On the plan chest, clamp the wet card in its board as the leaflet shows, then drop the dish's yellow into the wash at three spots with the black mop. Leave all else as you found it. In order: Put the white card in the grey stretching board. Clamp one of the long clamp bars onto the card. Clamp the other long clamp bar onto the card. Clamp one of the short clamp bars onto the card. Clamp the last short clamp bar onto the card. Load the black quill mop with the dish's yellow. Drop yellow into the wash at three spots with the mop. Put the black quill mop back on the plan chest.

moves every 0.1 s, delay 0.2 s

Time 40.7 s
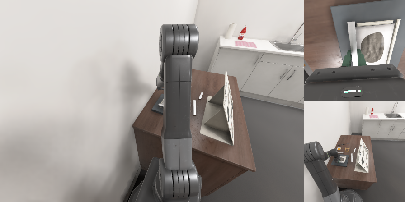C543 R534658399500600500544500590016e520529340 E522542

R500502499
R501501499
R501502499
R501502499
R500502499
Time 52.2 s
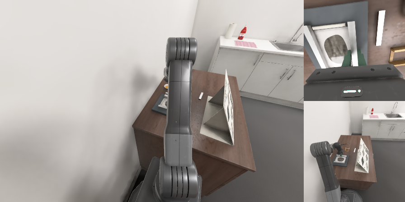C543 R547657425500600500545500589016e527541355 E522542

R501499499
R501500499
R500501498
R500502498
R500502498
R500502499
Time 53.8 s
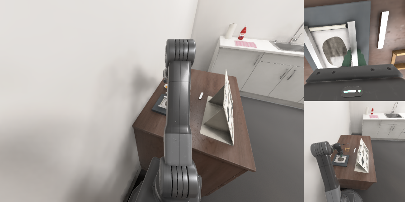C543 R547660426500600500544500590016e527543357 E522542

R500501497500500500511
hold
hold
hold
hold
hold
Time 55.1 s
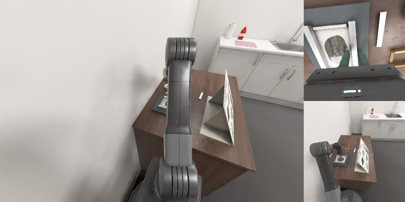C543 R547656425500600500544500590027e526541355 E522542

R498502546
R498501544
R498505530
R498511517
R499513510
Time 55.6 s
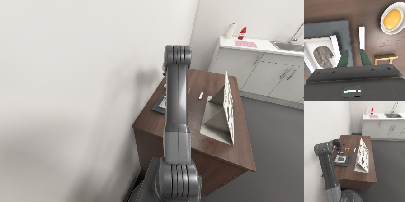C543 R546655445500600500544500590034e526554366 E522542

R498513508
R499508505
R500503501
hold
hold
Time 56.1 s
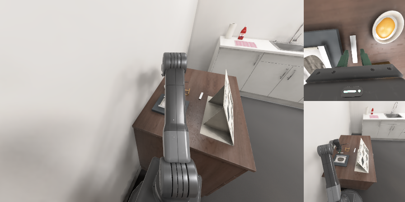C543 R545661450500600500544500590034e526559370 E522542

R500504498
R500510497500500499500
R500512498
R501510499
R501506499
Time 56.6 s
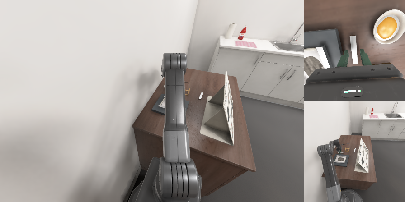C543 R545664450500600500544500590034e526561371 E522542

hold
hold
R500499499500500500466
hold
hold
hold
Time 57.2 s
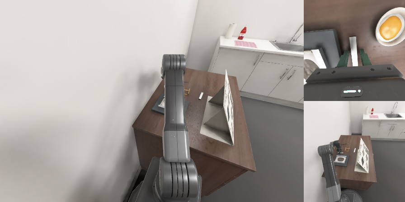C543 R545667450501600500544500590034e526562372 E522542

hold
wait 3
R501487498
R501474497500501500500
R499468493500507501500
R496471489500512501500
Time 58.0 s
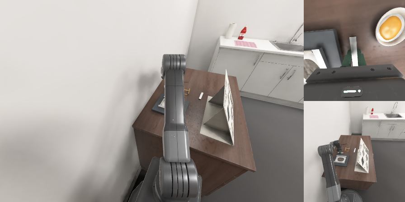C543 R545665450501600500544500590016e526561371 E522542

R493482487500516500500
R492493487500517500500
R492499488499518500500
R492499488499518500500
R491498488500517500500
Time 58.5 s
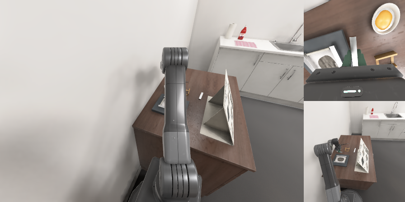C543 R542654444500600500565500576016e524551364 E522542

R491498487500517500500
R491499487500518500500
R491499487500518500500
R491499487500517500500
R491499488500517501500
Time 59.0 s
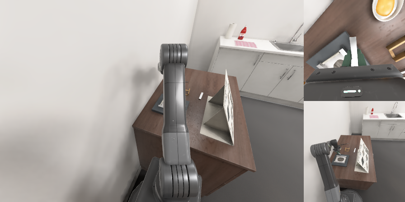C543 R537654438500600500587500550016e521547360 E522542

R491499488500518501500
R491499487500518500500
R491498488500517500500
R491498489500517500500
R491499488500518500500
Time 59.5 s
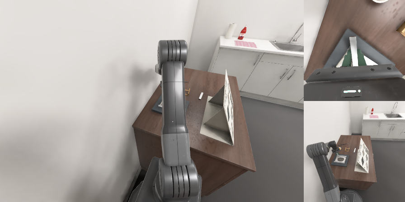C543 R532654432500600500598500519016e519543356 E522542

R492499487500518500500
R492498487500518500500
R492499487500517500500
R491499488500517500500
R492499488500517500500
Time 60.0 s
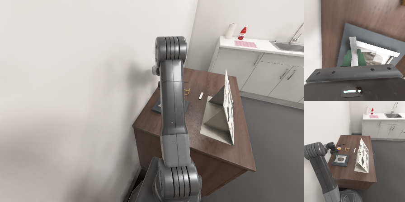C543 R528654427500600500599500489016e517540353 E522542

R494501490500514500500
R497504491500510500500
R498505492500508500500
R498505493500507500500
R499503495500505500500
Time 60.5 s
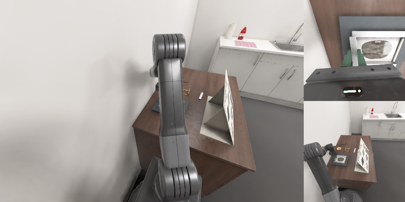C543 R524655422500600500592500461016e515537350 E522542

hold
hold
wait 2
R501499500
R502500500500499501500
hold
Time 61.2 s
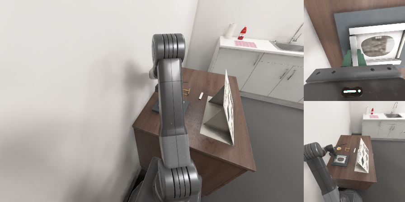C543 R523656420500600500590500456016e515538351 E522542

R501501499500500500500
R500501499
R500502498
R501502498
R501502498
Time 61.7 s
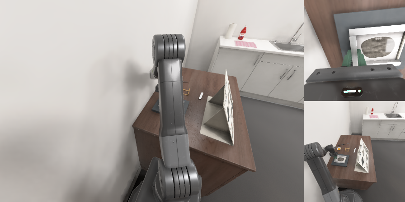C543 R524657421500600499590500456016e515538351 E522542

R500502498
R500502499
R501502499
R501502499
R501502499
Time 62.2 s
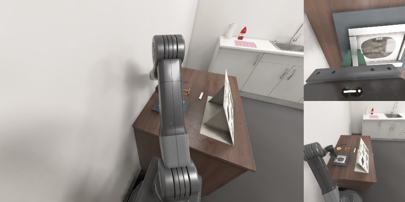C543 R524659420500600499590500456016e515539352 E522542

R501503499
R501504498
hold
hold
hold
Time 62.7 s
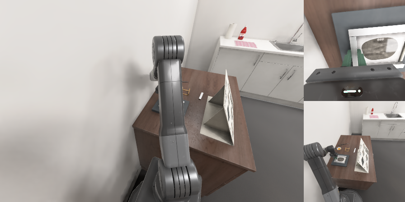C543 R524660420499600499590500456016e515539353 E522542

hold
R501499498500500500514
R501499499500500500511
hold
hold
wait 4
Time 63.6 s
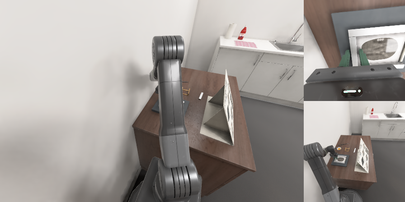C543 R524660421500600499590500456027e515539353 E522542

R500487499
R503477499
R518481503
R536494509500501500505
R546500513
R548499512500502500500
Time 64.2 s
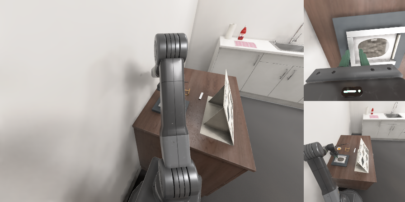C542 R531654423500600500590500456027e519538351 E522542

R548498512
R547499512
R547500512500502499500
R547499512
R546499512501502500500
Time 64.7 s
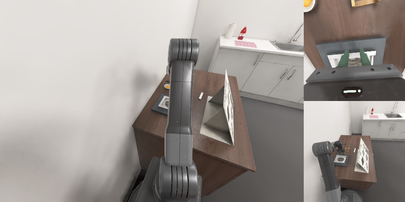C543 R554654429499600499589500454032e529542356 E522542

R546499512
R546499512500501500500
R546501512500501499504
R546501512500502499500
R546499512
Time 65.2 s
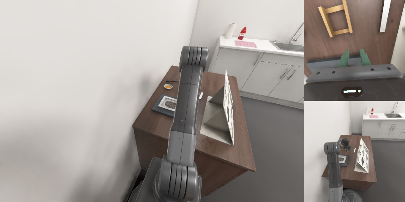C543 R581654436500600500587500451032e545553363 E522542

R546499513501502500500
R544502513
R532508510
R519514506
R512515503500500499503
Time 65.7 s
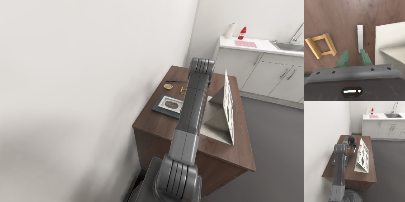C543 R604656443499600500586500449036e557567368 E522542

R511513502
R507508501
hold
R499500499500500500503
R499499499500500500495
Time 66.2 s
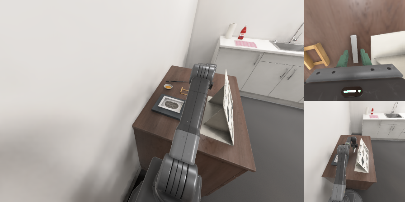C543 R609662444500600500586500449039e560574370 E522542

hold
hold
R499499499500500500505
hold
hold
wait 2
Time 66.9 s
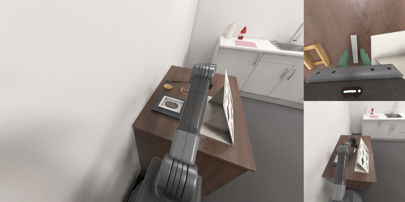C543 R609662444500600499586500449034e560574371 E522542

hold
hold
R499499500
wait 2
R500499499
R500500499
R501505498501500500500
R502511498
R502512498
R501510499
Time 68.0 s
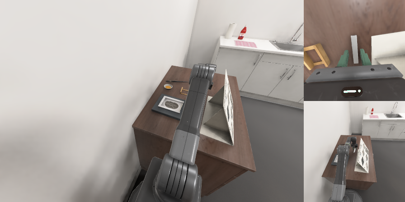C543 R609663444500600500586500449034e560574371 E522542

R500506499
R499502499
hold
hold
R499499499501500499466
hold
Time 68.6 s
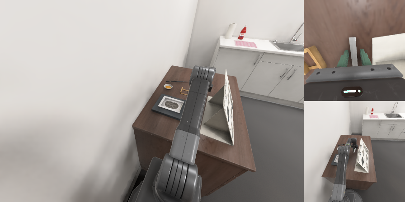C543 R610667444500600500586500449034e561576371 E522542

R499499499500500500500
hold
hold
hold
hold
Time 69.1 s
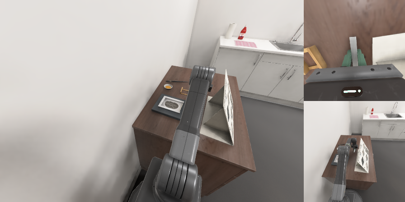C543 R609667444501600501586500449016e561575371 E522542

hold
R499494500
R499488500
R498484500
R497484499
R492483494
R487483488500499500500
R484482485
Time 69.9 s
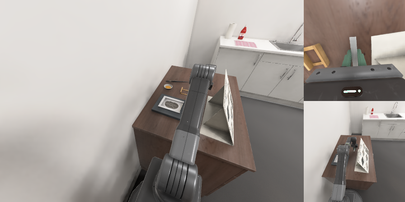C543 R608661444501600501586500449016e559571369 E522542

R482484484499499501500
R477489480499498501500
R471495475
R467497473500499500500
R466497474500499500500
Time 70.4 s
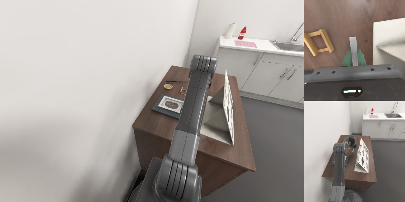C543 R598654435500600500587500451016e552555362 E522542

R467497475500498500500
R468497475
R468498474499499500500
R467500473499499500500
R467500473500498501500
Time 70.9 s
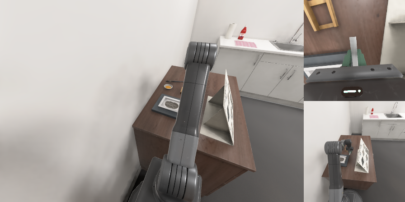C543 R580653422500600500588500453016e543542353 E522542

R467499473
R468499473500499500500
R470500476
R479502483500499500500
R489504490
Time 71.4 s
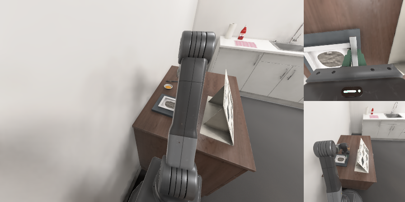C543 R565653410500600500589500455016e535534346 E522542

R494505494
R494505495
R495503496
hold
hold
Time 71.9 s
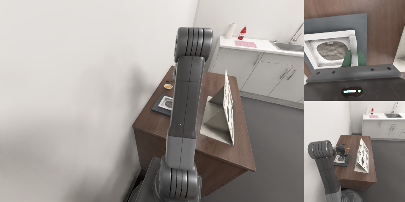C543 R557656404500600500590500456016e532532343 E522542

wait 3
R500500500
R500502500
R500503499
R501502499
R501502499
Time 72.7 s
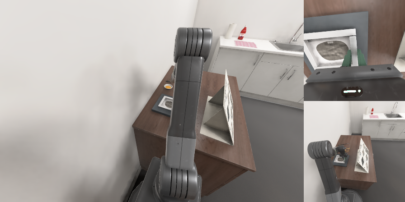C543 R557657404500600500590500456016e532532344 E522542

R500502499
R500502499
R500502499
R500503499
R500502499
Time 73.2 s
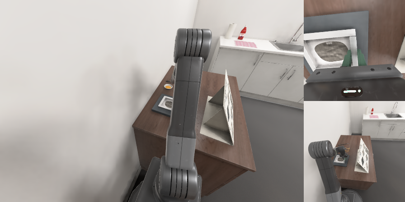C543 R557658404500600500590500456016e532533345 E522542

R500501499
hold
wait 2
R500500499
R500501499
hold
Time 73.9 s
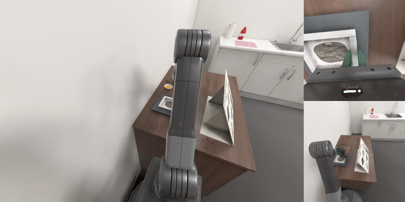C543 R557659404500600500590500456016e532533345 E522542

hold
hold
R500499499500500500515
R500499499500500500507
hold
hold
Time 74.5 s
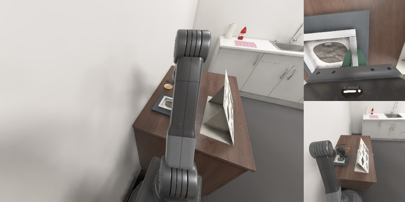C543 R557660404500600500590500456030e532534346 E522542

hold
hold
hold
hold
R500499499501499500477
hold
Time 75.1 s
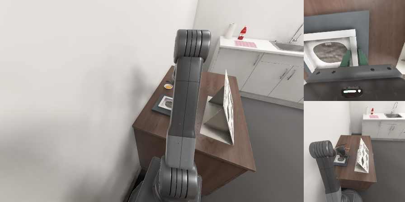C543 R557660404500600500590500456023e532534346 E522542

R500499499500500500500
hold
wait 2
R500500499
hold
R500501499
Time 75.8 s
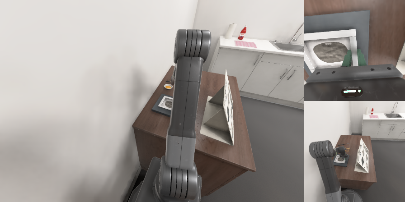C543 R557660404500600500590500456016e532534346 E522542

R499502499
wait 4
R500501498
R500500498
hold
hold
R499500498500500500515
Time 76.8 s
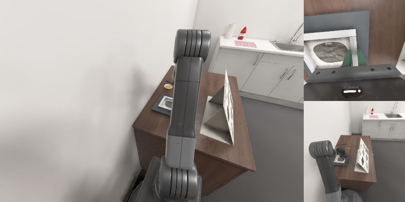C543 R557660404500600500590500456016e532534345 E522542

R499500498500500500507
hold
hold
R500500499
hold
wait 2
